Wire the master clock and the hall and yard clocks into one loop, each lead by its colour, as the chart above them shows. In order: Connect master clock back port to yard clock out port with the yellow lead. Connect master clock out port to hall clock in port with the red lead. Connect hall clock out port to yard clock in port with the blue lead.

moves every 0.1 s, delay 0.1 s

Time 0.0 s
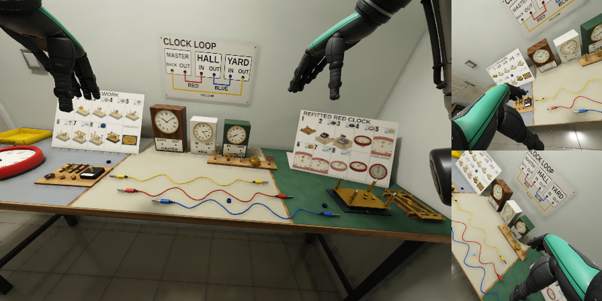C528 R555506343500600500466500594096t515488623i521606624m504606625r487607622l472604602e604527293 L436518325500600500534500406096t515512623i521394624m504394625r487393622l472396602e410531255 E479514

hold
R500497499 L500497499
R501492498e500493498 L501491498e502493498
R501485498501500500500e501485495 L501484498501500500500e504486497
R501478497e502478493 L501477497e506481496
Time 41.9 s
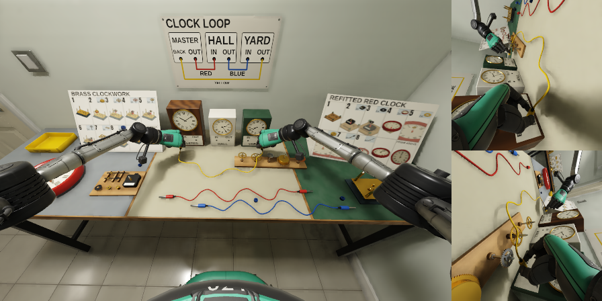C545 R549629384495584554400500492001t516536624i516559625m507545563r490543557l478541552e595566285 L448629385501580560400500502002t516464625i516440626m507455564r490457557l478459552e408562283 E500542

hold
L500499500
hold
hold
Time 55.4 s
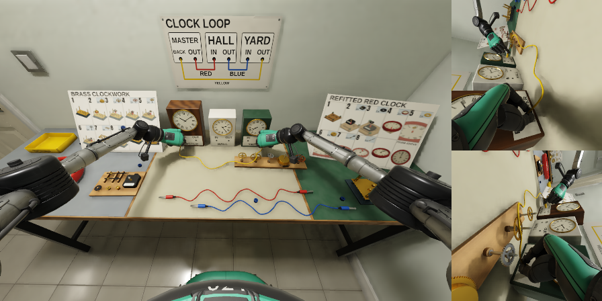C545 R549632388500580560400499501000t516537625i517549625m506544565r490542558l478542552e594568284 L448632389502581559400500503000t517461624i516448626m506456566r490458558l478459553e415563287 E500542

R502497501t499491500i498517501m500498508r500498506l501498505 L499497500500500500500t498512500i498484501m500501509r500501506l501502507
Rt499490500i498515499m500499507l500499503 Lt498513501i498484500m500502505r500501503
R500499499i497516499m500500502r500500502l500500502 L500499499t499507500i499492498m500501504r500500502
R500495497t500497500i499505500m500500502r500500502 L500494496t500502500i500499499m500500502r500500502l500500502
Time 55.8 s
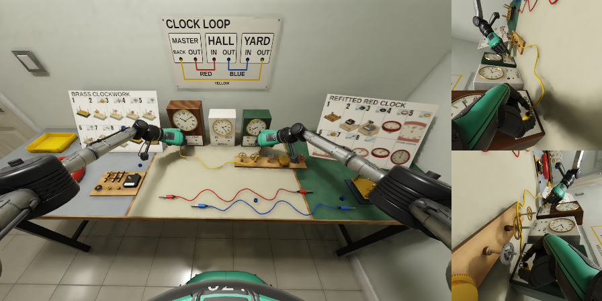C545 R550631388500580561400499501011t515528624i515565625m506543573r490541562l478540557e594568284 L448631390502581559400500503013t515473625i515433626m506457573r490459563l478461559e415563287 E500542

R500487493i500501501m500501502r500500502l500500502 L500485492500499500500
R503481489500504499500t500501500m500500502r500500502 L500480486500495501500r500500502
R506482483500510499500r500500502 L501482480500489501500
R509484479500514500500l501499501 L502485475500485500500i500501500
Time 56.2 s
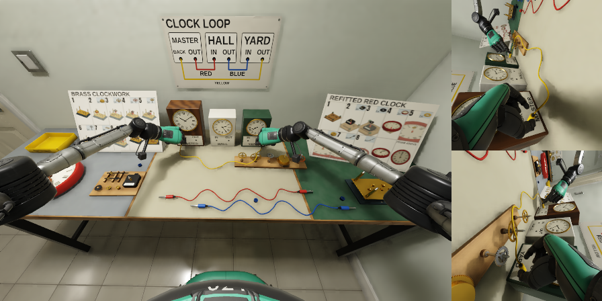C545 R552624383506580560401501510012t515528624i515567626m507544574r490541565l478540559e603564280 L447624383494581559400498492013t515473624i515433625m506457574r490459566l478461560e404558281 E500542

R511487478500516500500 L502487475500482500500
R511489478499516501500 L502490475500482500500
R509491479499515501500 L503493476500484499500
R508492480500515501500 L503495477500485499500
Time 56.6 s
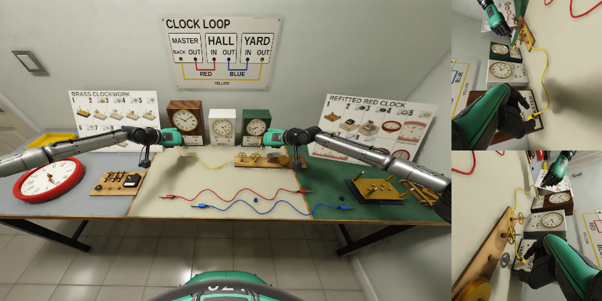C545 R556620375518580558404500529012t515528624i515566626m507544574r490541566l479539560e613558273 L447621374481580556404498471012t515473624i515434625m506457574r490459566l478461560e394547275 E500542

R509493479500516500500 L503495477499484499500
R511494479500517500500 L503495477500482500500
R512496479500517500500 L503497477500481500500
R512499479500517500500e509502485 L504498477501481500500
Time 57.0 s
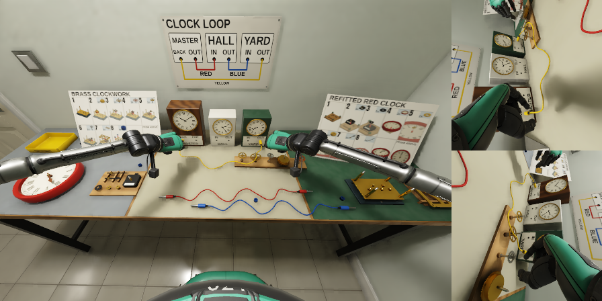C545 R561618366530580552414500550012t515528624i515566626m507544574r490541566l479539560e619559266 L449619364469581550414499449012t515473624i515434625m506457574r490459566l478461560e390550269 E500542

R512500479500518500500 L503499476501481500500
R511500479500518500500 L502500476501481501500
R512500478500518500500 L502500476500481501500
R512500478500517500500 L503500476500481500500
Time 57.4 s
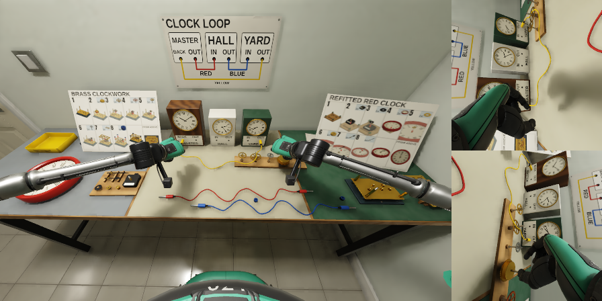C545 R566618356542580543429499571012t515528624i515566626m507544574r490541566l479539560e621560260 L449619353456580541431499428012t515473624i515434625m506457574r490459566l478461560e389554266 E500542

R512500478500517499500 L502500476500481500500
R512500478499517499500 L501501476500482501500e505505505
R512500478500518500500 L501501476500482501500
R513501477500518500500 L502501476500481501500
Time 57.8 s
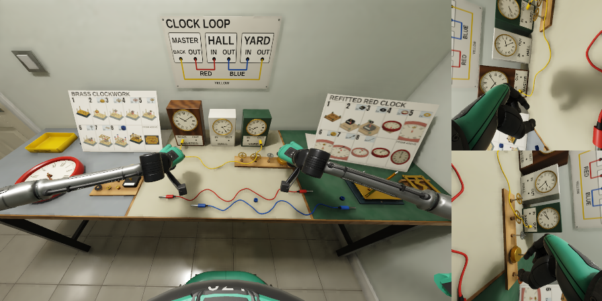C545 R573618345552580530452499588012t515528624i515566626m507544574r490541566l479539560e623561256 L449619342446580527456500410012t515473624i515434625m506457574r490459566l478461560e391557267 E500542

R513506476499517499500 L502505475499481500500
R513511476499517499500 L503508474499482500500
R513515476500517500500 L502514473499482501500
R513517476500517500500 L501517473499482501500
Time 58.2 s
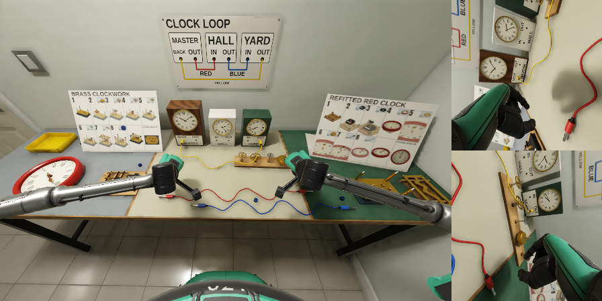C545 R578622336557580518472499596012t515528624i515566626m507544574r490541566l479539560e623562254 L450622331442580513477500403012t515473624i515434625m506457574r490459566l478461560e395563269 E500542

R513518478499517499500 L501518474500482501500
R511518481499515499500 L502517476500483501500
R507518488500512500500e496507502 L502517485499487501500
R503516494500508500500 L501516494499491501500
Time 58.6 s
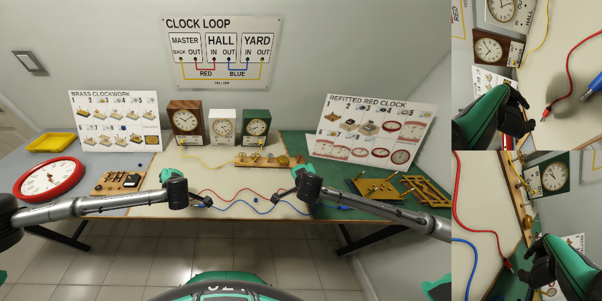C545 R583630328560580504494499600012t515528624i515566626m507544574r490541566l479539560e622566253 L450630322440580498502500400012t515473624i515434625m506457574r490459566l478461560e400570270 E500542

R501510499 L501510499
L500504500500498500500
R500500500
L500500500500500500500
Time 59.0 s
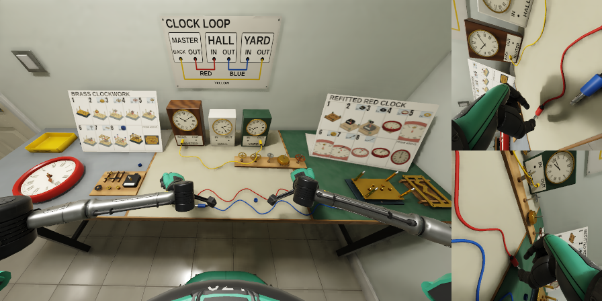C545 R583632327560580503496500600012t515528624i515566626m507544574r490541566l479539560e621567254 L450632321440580496505500400012t515473624i515434625m506457574r490459566l478461560e402572271 E500542

hold
hold
R500500500500501500500 L500499500
Le499497502
hold
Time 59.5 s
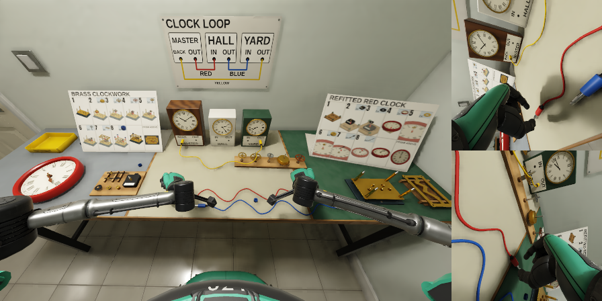C545 R583632327560580502497500600012t515528624i515566626m507544574r490541566l479539560e621567254 L450632321440580497505500400012t515473624i515434625m506457574r490459566l478461560e402572271 E500542

hold
R501505503 L499506502
R501511506 L499511505
R501514504 L499514504
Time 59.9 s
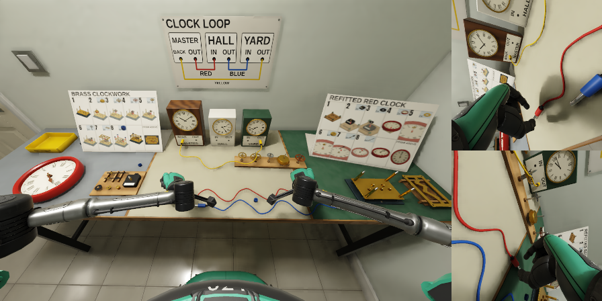C545 R583634328560580502497500600012t515528624i515566626m507544574r490541566l479539560e620568254 L450634322440580496505499400012t515473624i515434625m506457574r490459566l478461560e403572271 E500542

R501513502 L500514502
R500511500 L500511501
R500508500 L500508500
R500504500 L500504500
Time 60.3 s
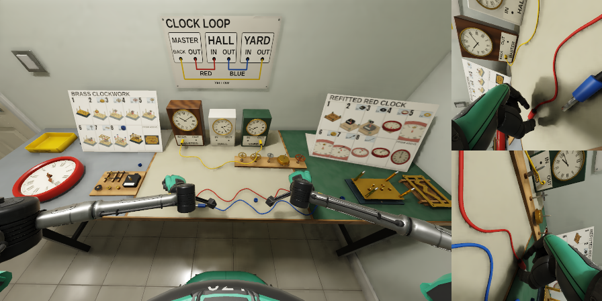C545 R583639329560580502497500600012t515528624i515566626m507544574r490541566l479539560e619570254 L450639323440580497505500400012t515473624i515434625m506457574r490459566l478461560e404574271 E500542

hold
L500500500
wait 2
R500500499t500504500i500494500 Lt500495500i500505500
L500501500
R500501500t500504500i500494500 Li500505500
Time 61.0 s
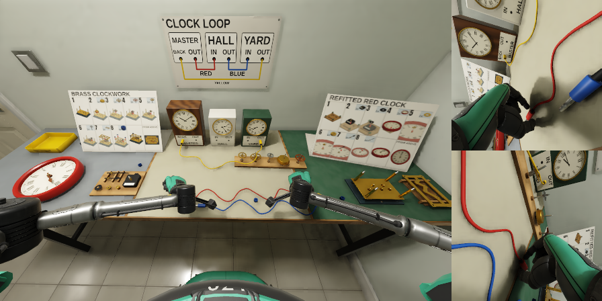C545 R583639329560580502497500600009t515530624i515564626m507544574r490541566l479539560e619570254 L450639323440580497505500400009t515471624i515436626m506457574r490459566l478461560e404574271 E500542

Rt500504500i501494500 Lt500496500i501506500
Rt500504500i501494500 Lt500496500i501506500
Rt500502500i501493500 Lt500496500i501506500
Rt500505498i501493497 Lt500498499i500504498
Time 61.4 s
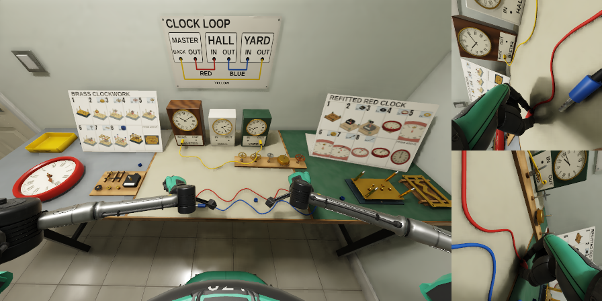C545 R583640329560580502497500600004t515533625i516559627m507544574r490541566l479539560e619571254 L450639323440580497505500400003t515467625i516441626m506457574r490459566l478461560e404574271 E500542

Rt501511496i502488495m500500497r500500497l500500498 Lt501492497i502510496m500500498r500500499l501500498
Rt502517494i503485493 Lt502486495i503514494m500500497r500500497
Rt501512496i501490496m500500497l501500497 Lt501491497i501508497l501499497
Rt500507498i500494498m500500497r500500497l501501497 Lt501492498i501507498m500500497r500500497
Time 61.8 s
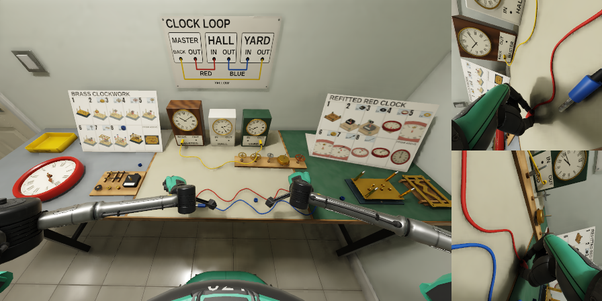C545 R583640329560580502497500600002t515533624i517557625m507544571r490541563l479539558e619571254 L450639323440580497505500400002t515466624i516443625m506456572r490459564l479461558e404574271 E500542

Rm500500497 Lt501493498i501506498m500500497r500500497l501500497
Rm500500497r500500497l500500498 Li501506498m500500497l500500498
Rt501506499m500500497r500500497l500500498 Lm500500497r500500497l500500498
Lm500500497r500499497l500500498
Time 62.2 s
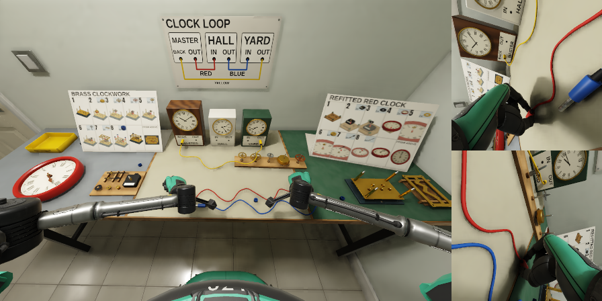C545 R583640329560580502497500600003t515533624i516558626m507544568r490541560l479540555e619571254 L450640323440580497505500400002t515466624i516442625m506456569r490459561l479460555e404574271 E500542

Rt501507498m500500497r500501498l500501498
Lm500500497l500499498
hold
hold
